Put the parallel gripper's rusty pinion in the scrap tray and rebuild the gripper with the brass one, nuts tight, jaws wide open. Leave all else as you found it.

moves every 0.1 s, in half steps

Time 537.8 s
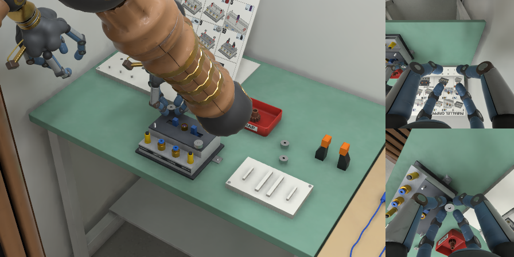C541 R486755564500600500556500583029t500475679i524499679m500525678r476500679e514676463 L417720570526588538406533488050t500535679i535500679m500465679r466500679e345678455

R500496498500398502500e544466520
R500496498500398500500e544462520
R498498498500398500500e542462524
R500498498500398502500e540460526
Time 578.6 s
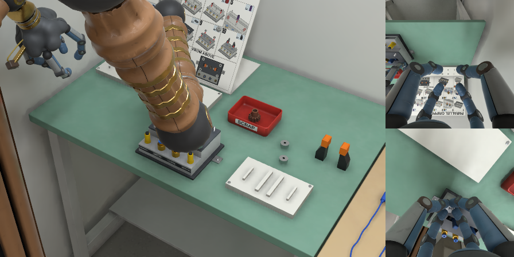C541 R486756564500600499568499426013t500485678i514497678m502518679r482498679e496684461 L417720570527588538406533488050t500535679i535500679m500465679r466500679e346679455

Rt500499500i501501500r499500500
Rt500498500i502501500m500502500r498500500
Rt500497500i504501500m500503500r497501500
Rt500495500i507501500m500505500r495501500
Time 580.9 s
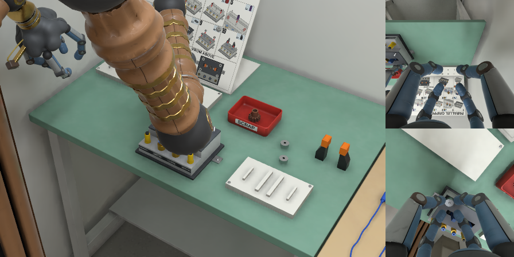C541 R487750564500600500571500429035t500472679i527500679m500527679r473500679e496684460 L417720570527588538406533488050t500535679i535500679m500465679r466500679e345679455

R515490489500476500500
R523488486500472500500m500501500
R532488483500468500500
R542490478500466500500e522498484
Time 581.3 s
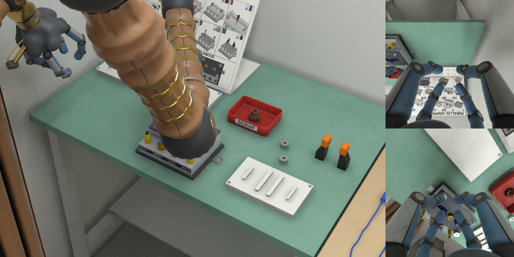C541 R493748561500600500585500447037t500471679i529500679m500528679r472500679e498685457 L417720570527588538406533488050t500535679i535500679m500465679r466500679e346679455

R551496475498466500500e524498480
R555498473498466500500e520500480
R555500473500466500500e518502478
R555500471500468500500e518502476
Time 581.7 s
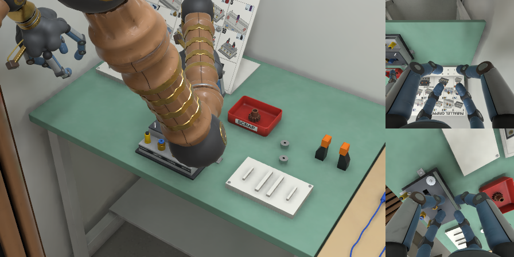C541 R505748555500600500596500471037t500471679i529500679m500528679r472500679e502685452 L417720570527588538406533488050t500535679i535500679m500465679r466500679e346679455

R553500469498468500500e518500478
R553500471498466500500e520498480
R555500475500466500500e522496482
R557498475500468500500e524494482
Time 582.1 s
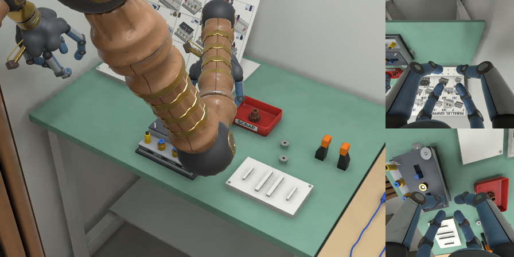C541 R517748549500600500600500497037t500471679i529500679m500528679r472500679e506685447 L417720570527588538406533488050t500535679i535500679m500465679r466500679e345679455

R557498475500468500500
R557498475500466500500
R557498473498466498500
R555500473498468498500
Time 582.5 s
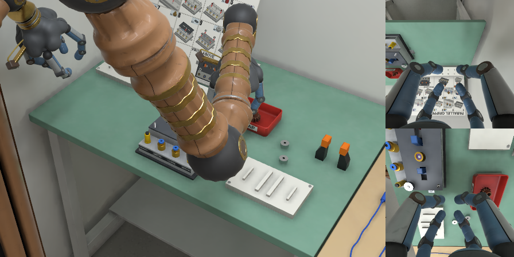C541 R530748544500600500597500523037t500471679i529500679m500528679r472500679e510684443 L417720569526588538406533488050t500535679i535500679m500465679r466500679e345678455

R553502473500468500500
R553500473500466500500e532490479
R553498473500466500500e536486481
R553498473500468500500e534486483
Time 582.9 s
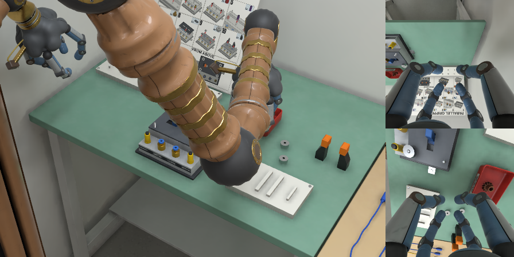C541 R542748538500600500588500547037t500471679i529500679m500528679r472500679e516682438 L417720569526588538406533488050t500535679i535500679m500465679r466500679e345679455

R553500473500468500500
R553500475500466500500
R548504476500466500500
R544514476500468500500
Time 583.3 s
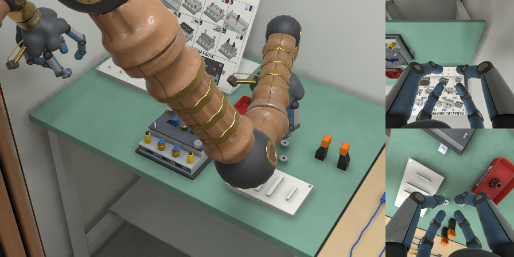C541 R552749534500600500575500566037t500471679i529500679m500528679r472500679e523680434 L417720569526588538406533488050t500535679i535500679m500465679r466500679e345679455

R538524479500466500500
R532534483498466500500
R528538484500468500500
R517542490500470500500e516490495
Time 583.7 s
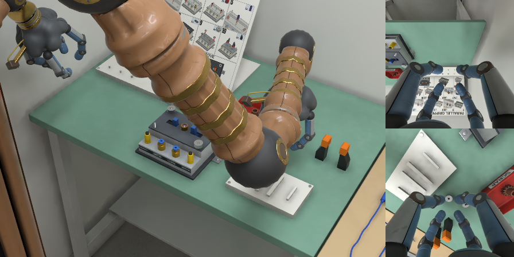C541 R560756530500600499556501583037t500471679i529500679m500528679r472500679e527677432 L417720569526588538406533488050t500535679i535500679m500465679r466500679e345678455

R509542495500474498500e512492501
R500534498500482498500e506496505
R498524498502490500500
R498512500502494500500
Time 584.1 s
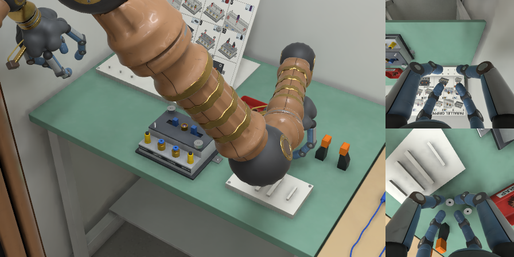C541 R561765529500600500543500590037t500471679i529500679m500528679r472500679e528676432 L417720569526588538406533488050t500535679i535500679m500465679r466500679e345679455

hold
hold
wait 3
R496498500
hold
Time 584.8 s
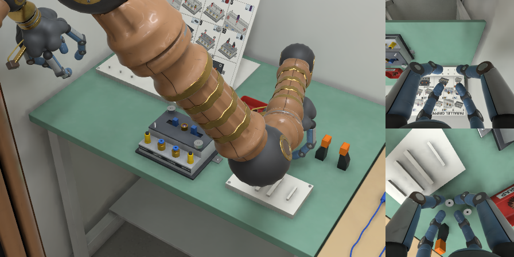C541 R561765529500600500542500591037t500471679i529500679m500528679r472500679e528676432 L417720569526588538406533488050t500535679i535500679m500465679r466500679e345679455

hold
R498498500
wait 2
R500500498t500501500i499500500m500498500r502500499
R500504498t500506498i492500497m500491497r509500496
R500510498t500502500i498500500m500498500r502500500
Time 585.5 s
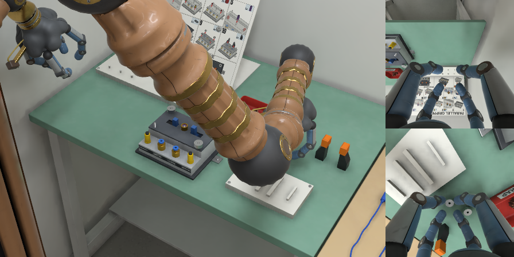C541 R561766529500600500542500591030t500475678i525500677m500524678r476500677e528676432 L417720569526588538406533488050t500535679i535500679m500465679r466500679e345679455

R498514498t500504499i494500498m500494498r506500498
R498516496t500509496i487500494m500487494r513500494
R498516498t500499501i501500501m500502501r498500501
R498514500
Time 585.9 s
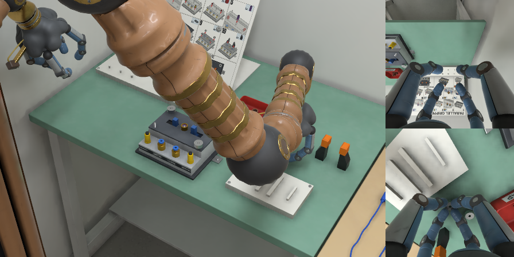C541 R561769529500600500542500591017t500480676i518500675m500517675r483500675e527677433 L417720569526588538406533488050t500535679i535500679m500465679r466500679e345679455

R498510500
R498504500
hold
hold
Rt500503500i498500500m500498500r502500500
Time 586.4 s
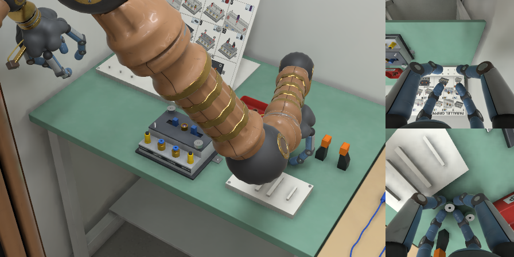C541 R561771529500600500542500591031t500474679i525500678m500525679r475500679e527677434 L417720569526588538406533488050t500535679i535500679m500465679r466500679e345679455

Rt500505500i496500500m500495500r505500500
Rt500506500
Rt500506500i496500500m500495500r505500500
Ri496500500m500496500r504500500
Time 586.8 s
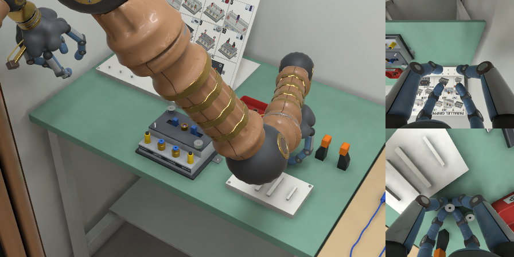C541 R561771529500600500542500591021t500480680i521500679m500521679r479500679e527677434 L417720569526588538406533488050t500535679i535500679m500465679r466500679e345679455

Rt500503498i497500498m500496498r504500498
Rt500505496i493500496m500492495r508500495
Rt500506495i493500495m500491494r509500494
Ri493500496m500491495
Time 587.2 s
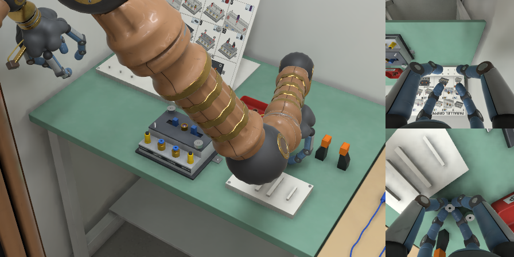C541 R561771529500600500542500591019t500481678i520499677m500519678r481500678e527677434 L417720569526588538406533488050t500535679i535500679m500465679r466500679e345679455

Rt500506497
Ri493501497
hold
hold
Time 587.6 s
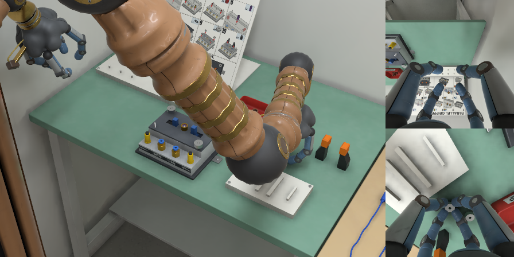C541 R561771529500600500542500591018t500481678i520500678m500519678r481501677e527677434 L417720569526588538406533488050t500535679i535500679m500465679r466500679e345679455

hold
R498488500t500508496i489501495m500488494r511499495
R498476500t500509495i489501494m500487493r511499494
R496460500500496500500i489501494r512499494
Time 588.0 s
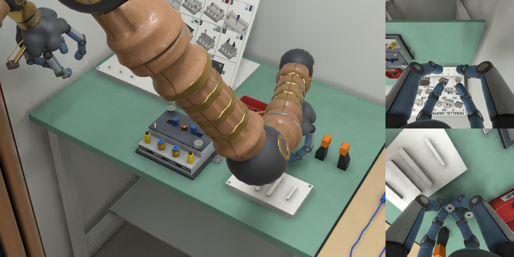C541 R561768529500600500542500591018t500481678i519500677m500519678r481500678e527677433 L417720569526588538406533488050t500535679i535500679m500465679r466500679e345679455

R492450501500488500500t500506497i493501496m500491495r507499496
R490452501498478500500r508499496e521486492
R486458501498470500500t500507496i491501495m501489494r510499495e525484494
R484462503500466500500t500508496i490501495m501487493r512499494e523484494
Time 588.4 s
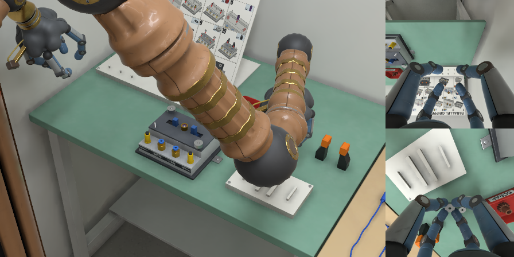C541 R559758530501600500524500597018t500481678i519500677m500519678r481500678e531675430 L417720569526588538406533488050t500535679i535500679m500465679r466500679e345679455

R484464505500464500500t500509495i489501494e520486496
R484464505500466502500
R482466504500466502500
R482472504500466500500
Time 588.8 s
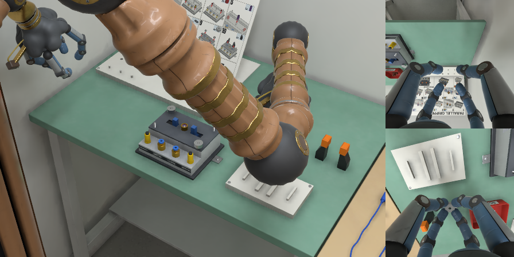C541 R555750531501600500498500600018t500481678i519500677m500519678r481500678e534672429 L417720569526588538406533488050t500535679i535500679m500465679r466500679e345679455

R479476506500466500500
R480482504498466500500
R480490504500466500500
R477494506500466502500
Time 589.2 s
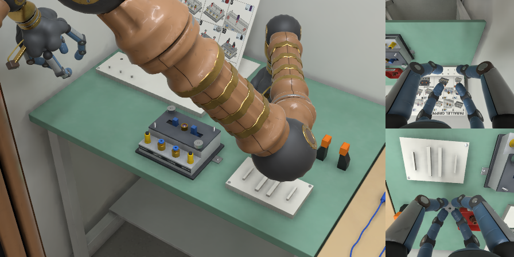C541 R552748532501600500475500597018t500481678i519500677m500519678r481500678e537670429 L417720569526588538406533488050t500535679i535500679m500465679r466500679e345679455

R477494506500466502500
R477496506500466500500e517482508
R477498506500466500500
R479498506500466500500
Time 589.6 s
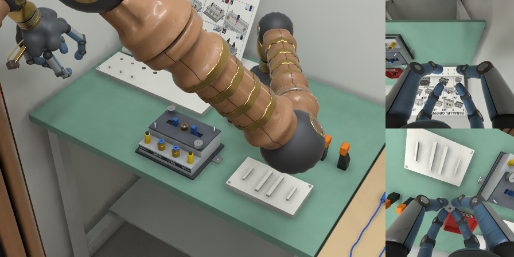C541 R547747534501600500450500587018t500481678i519500677m500519678r481500678e541667430 L417720569526588538406533488050t500535679i535500679m500465679r466500679e345678455

R477498506500466502500
R479498506500466500500
R479500506500466500500
R477500506500466500500
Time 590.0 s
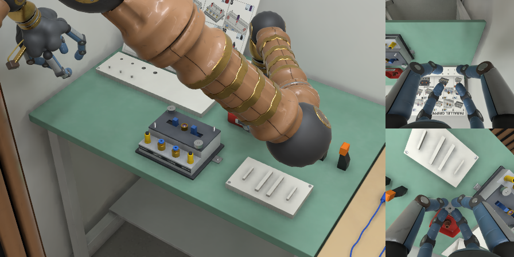C541 R543747535500600500429500571018t500481678i519500677m500519678r481500678e543664432 L417720569526588538406533488050t500535679i535500679m500465679r466500679e345678455

R477498506500466500500
R479498506500466500500
R479496506502468502500
R477496506502466502500
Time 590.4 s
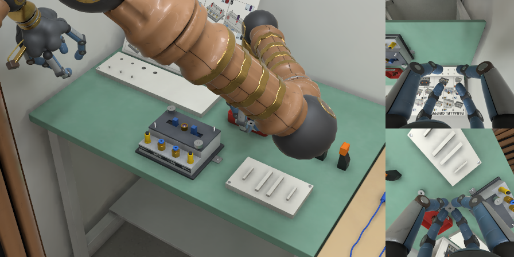C541 R539747537500600500413500550018t500481678i519500677m500519678r481500678e546662434 L417720569526588538406533488050t500535679i535500679m500465679r466500679e345678455

R477496506500466500500
R477498506500466500500e516482518
R477502506500466500500
R477500506500466500500t500508496i490501495m500486493
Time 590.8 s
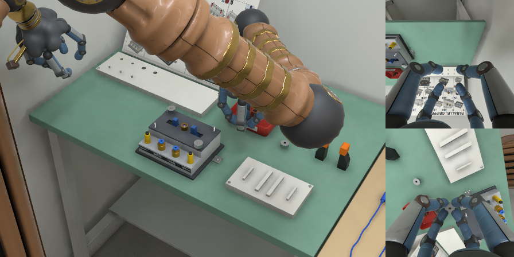C541 R534747538500600500403500525018t500481678i519500677m500519678r481500678e549658437 L417720569526588538406533488050t500535679i535500679m500465679r466500679e345679455

R475498506500466500500
R478498504500466500500
R478498504500466500500
R475498506500466500500
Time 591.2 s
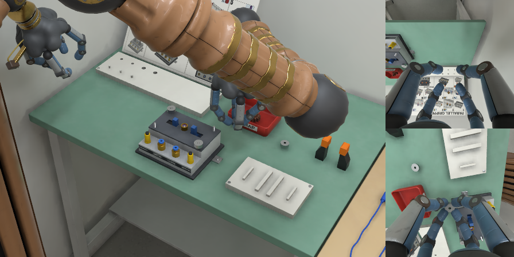C541 R529748540500600500400500496018t500481678i519500677m499519678r481500678e551655440 L417720569526588538406533488050t500535679i535500679m500465679r466500679e345678455

R477498508502466500500
R477498508502466500500
R478498504500466500500
R478498504500468500500
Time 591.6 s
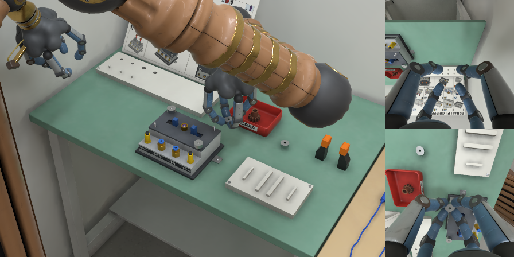C541 R525748541500600501404500473018t500481678i519500677m499519678r481500678e552653444 L417720569526588538406533488050t500535679i535500679m500465679r466500679e345678455

R477498506500466502500
R478498504500466500500
R480498504500466500500
R478498504500466500500
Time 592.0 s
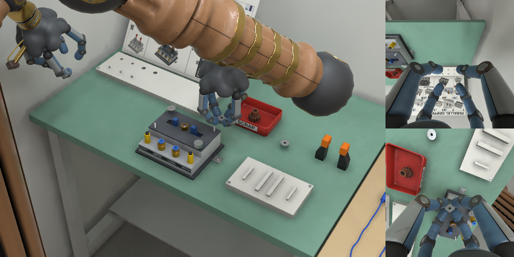C541 R520747543500600500414500449018t500481678i519500677m499519678r481500678e553650448 L417720569526588538406533488050t500535679i535500679m500465679r466500679e345678455

R480500504500468500500
R480504504500470500500
R482508504500474500500
R490512503500484500500
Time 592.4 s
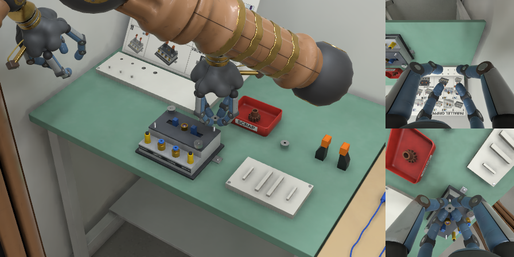C541 R516749544500600500429500429018t500481678i519500677m499519678r481500678e554648452 L417720569526588538406533488050t500535679i535500679m500465679r466500679e345678455

R496514500
R496510498t500507497i493500497m502489494r510500495
Rt500506497i495500498m502491495r508500496
Rm501491495
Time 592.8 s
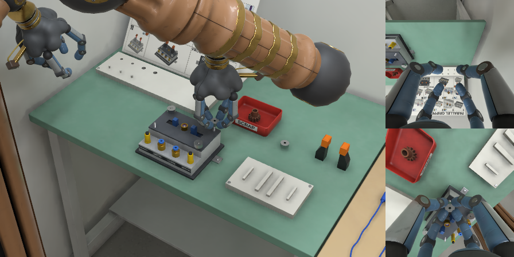C541 R515751544500600500430500429018t500481678i520499678m501519678r481500678e553648452 L417720569526588538406533488050t500535679i535500679m500465679r466500679e345678455

Ri494501497
hold
R498500500
hold
R498502500
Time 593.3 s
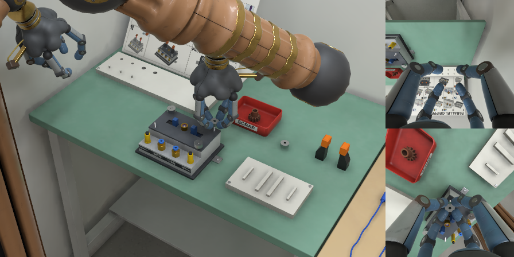C541 R515751544500600500430500429018t500481678i520499678m500519678r481500678e553648452 L417720569526588538406533488050t500535679i535500679m500465679r466500679e345678455

R498504498
R498504498
R498504498i493502497m499491495r507498496
R498504500
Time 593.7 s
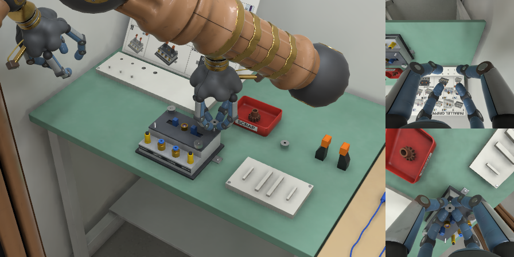C541 R515752544500600500430500429018t500481678i520499678m500519678r481500678e552649452 L417720569526588538406533488050t500535679i535500679m500465679r466500679e345678455

R498502500
R498502498
R498504498
R498506500
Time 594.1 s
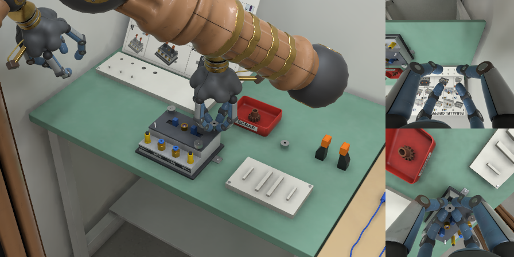C541 R515753544500600500430500429018t500481678i519500678m499519678r481500678e552649453 L417720569526588538406533488050t500535679i535500679m500465679r466500679e345678455

R498506500
R498504498
R498504498
R500502500
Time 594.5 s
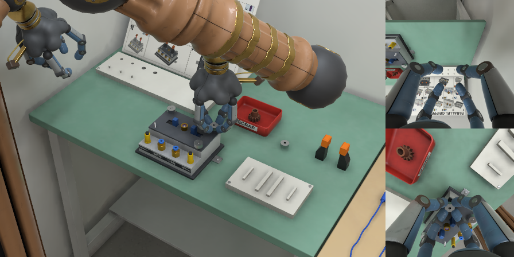C541 R515755544500600500430500429018t500481678i519500678m499519678r481500678e552650453 L417720569526588538406533488050t500535679i535500679m500465679r466500679e345678455

R498502500e501494506
hold
R498502500t500507497i492500496m501489495r509500496
Rt500508496i491500495m501488494r510500495
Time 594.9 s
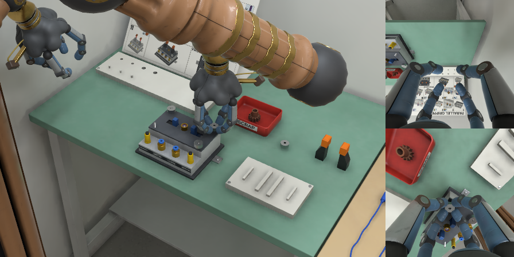C541 R515755544500600500430500429018t500481678i519500678m500519678r481500677e552649453 L417720569526588538406533488050t500535679i535500679m500465679r466500679e345678455

R498498500t500509495i489500494m501486493r512499494
hold
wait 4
Rt500510495i488501494m501485492r513499494
R498500500500502500500t500510494i487501493m501484491r514499493
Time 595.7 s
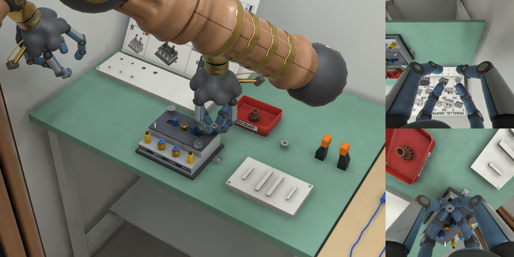C541 R515755544500600500430500429018t500482678i519500678m500519678r482500678e552649453 L417720569526588538406533488050t500535679i535500679m500465679r466500679e345678455

R498500500500520500500t500511494
R500500500500542500500r514499492
R498500500502568500500
R498500500502588500500
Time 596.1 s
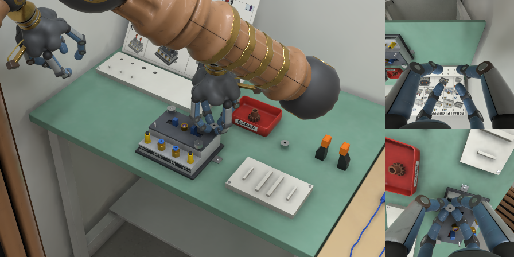C541 R515755544499600500411500453017t500482678i519499678m501519678r482501677e549654450 L417720569526588538406533488050t500535679i535500679m500465679r466500679e345678455

R498500500500596500500
R498500500500598500500
R498500500500598498500
R496500500500598498500i486503492m499483490r513497492e453546484
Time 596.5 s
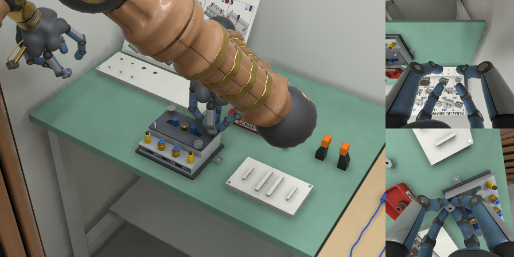C541 R515755544500600501406500534017t500482678i520499678m501519678r482501677e540665444 L417720569526588538406533488050t500535679i535500679m500465679r466500679e345678455

R496500500500600500500e451544487
R498500500500600500500
R498500500500598498500
R498500500500598498500
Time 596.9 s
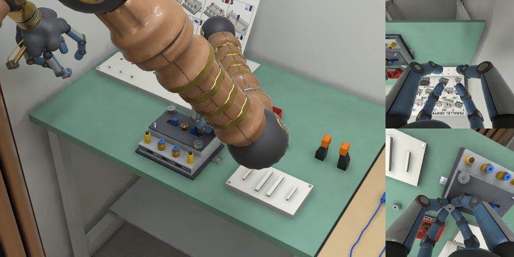C541 R515755544500600500454500589017t500481678i519499677m500518677r482500677e528675441 L417720569526588538406533488050t500535679i535500679m500465679r466500679e345678455

R498500500500598498500
R498500500500598500500e442532499
R498500500500598500500e446528501
R498500500500598498500i487503493m500485491r513498493e444526501
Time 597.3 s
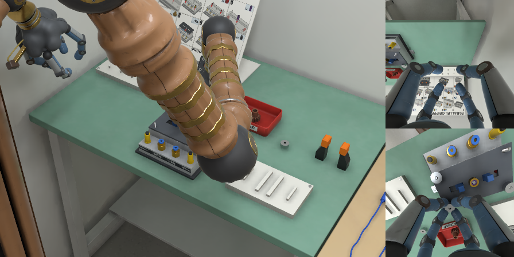C541 R515756544499600500527500596017t500481678i519499677m500518677r482500677e515682440 L417720569526588538406533488050t500535679i535500679m500465679r466500679e346678455

R498500500500598498500e445524503
R498500500500598498500e449520505
R498500500500598498500e455516506
R498500500500598498500e459512506
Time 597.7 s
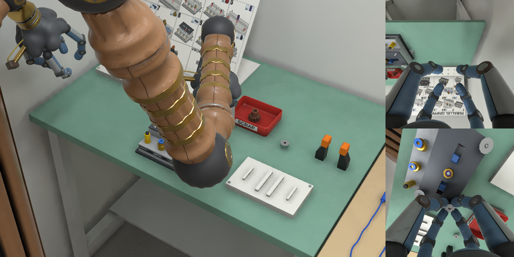C541 R515756544500600499580501560017t500481678i519499677m499518677r481500677e504687441 L417720569526588538406533488050t500535679i535500679m500465679r466500679e346678455

R498500500500598498500e463510505
R498498500500598498500e469510505
R500498500500598498500e474508504
R500498500502598498500e476506504
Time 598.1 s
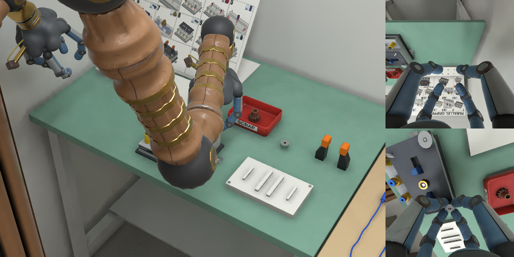C541 R515756544500600499598500480017t500482678i519500677m499518677r481500677e497689442 L417720569526588538406533488050t500535679i535500679m500465679r466500679e346679455

R500498498502596498500e478504502
R500500498500592500500m502485492r514498493
R498500500500576500500
R498498498500556498500
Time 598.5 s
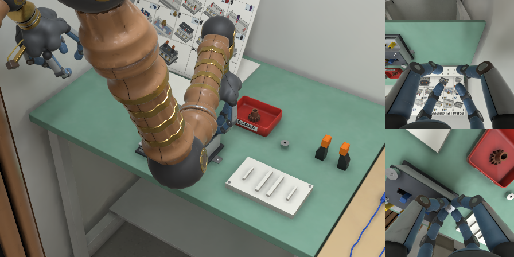C541 R515756544499600499571500429017t500482678i519500677m499519677r481500678e493690443 L417720570526588538406533488050t500535679i535500679m500465679r466500679e346678455

R498500498500530498500
hold
Rt500509495i490501495m502486493r512498494
Rt500508496i492501496m502488494r510498495
Rt500505497i494501497m501492496r507499497
Rt500502499i498500499m500497499r502500499
Rt500499500i500500499m500501500r499500500
Rt500499500i501500500r499500500
